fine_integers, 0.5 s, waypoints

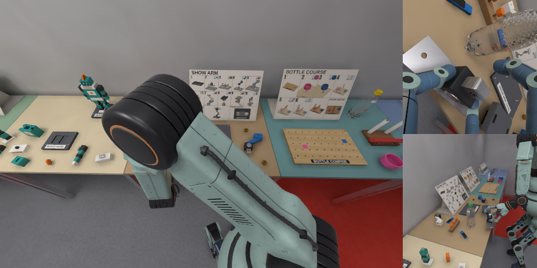R 387 232 109, 76 -13 -64, 17 -91 38, 53, tips 0 -29 146, 37 21 147, -25 20 150. Base. Camera 42 188 780, 55 -18 -82, -30 -95 0
38746,23182,10866,25704,4571,11536,5289,0,-2909,14611,3680,2144,14684,-2474,1974,14963,0,0,0

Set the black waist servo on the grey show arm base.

44886,5113,12327,25762,2392,11082,3814,0,-1990,14291,3712,2158,14688,-1582,873,14619,-1,0,0
